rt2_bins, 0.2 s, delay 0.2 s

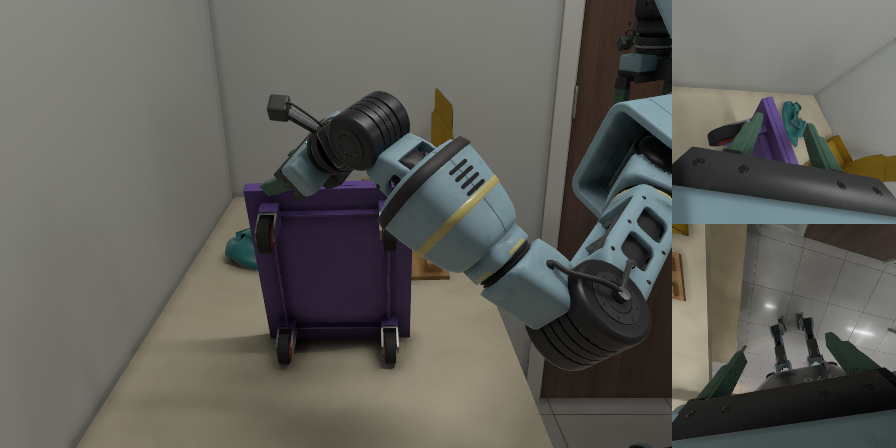R 299 12 319, 0 0 -100, 0 -100 0, 110. L 276 749 341, 88 23 -43, 42 -79 45, 58. Base. Camera -468 979 581, 85 -35 -39, -40 -92 -5

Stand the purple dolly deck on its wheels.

0 128 128 128 128 128 128 0 132 120 130 119 150 144 122 128 128 128
